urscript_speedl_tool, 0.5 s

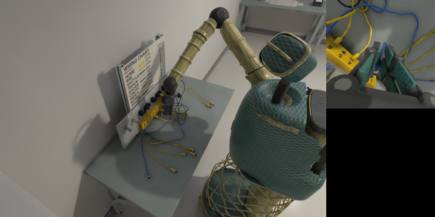R -9 946 930, -9 100 -2, 9 -1 -100, 13. Base. Camera 1109, -3 70 71, 100 5 0

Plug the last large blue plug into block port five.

speedl(in_tool([0.017, -0.097, 0.060, 0.09, 0.00, 1.08]), a=5)
rq_move(240)
set_base([0.000, 0.000, 0.000])
